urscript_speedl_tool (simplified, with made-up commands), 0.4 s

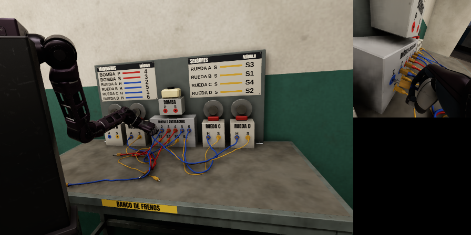R -153 335 1065, 21 89 41, 96 -10 -26, 0, tips 14 31 88, 15 47 92, 5 38 53, -8 36 47, -18 35 43. Base. Camera 423, -2 22 97, 100 7 0

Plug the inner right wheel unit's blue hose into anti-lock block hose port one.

speedl(in_tool([0.005, -0.002, 0.003, 0.00, 0.00, 0.00]), a=5)
rq_move(254)
set_thumb([0.000, 0.000, 0.000])
set_index([0.000, 0.000, 0.000])
set_middle([0.000, 0.000, 0.000])
set_ring([0.000, 0.000, 0.000])
set_little([0.000, 0.000, 0.000])
set_base([0.000, 0.000, 0.000])
